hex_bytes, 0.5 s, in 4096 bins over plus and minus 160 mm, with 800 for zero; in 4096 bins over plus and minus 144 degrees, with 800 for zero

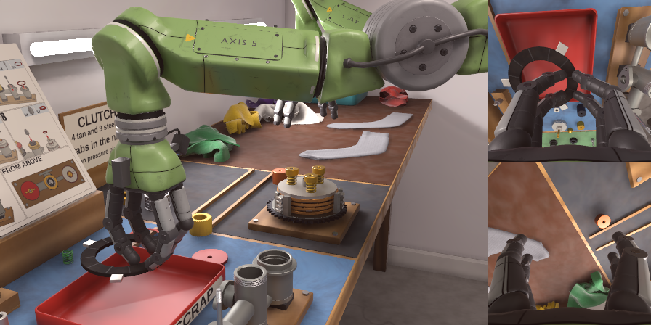R 144 250 1172, 0 100 0, -81 0 -59, 126, tips 18 -74 147, 18 74 146, -18 74 146, -18 -74 147. L -122 296 580, 0 100 0, 88 0 -47, 7, tips 19 11 146, 18 -13 147, -18 -13 146, -18 14 146. Base. Camera 391, 0 29 96, 100 1 0

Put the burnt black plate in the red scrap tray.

8008008008008008000008008008008008008008008008008008008007D27F98A57FE8027D6FFF800800800800800800800800800800800800800800800
